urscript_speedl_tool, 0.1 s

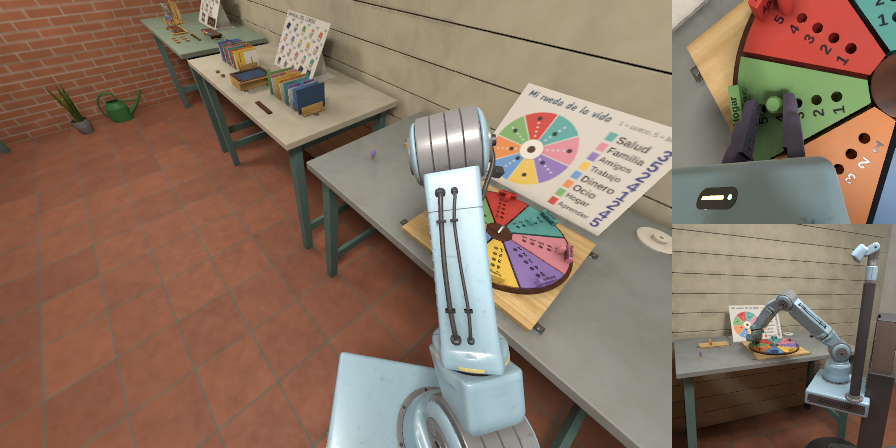R 425 548 568, 71 67 20, 27 0 -96, 27. Base. Camera 1448, 0 76 65, 100 0 0

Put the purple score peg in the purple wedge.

speedl(in_tool([0.059, 0.001, -0.052, 0.00, 0.00, 0.00]), a=5)
rq_move(160)
set_base([0.000, 0.000, 0.00])
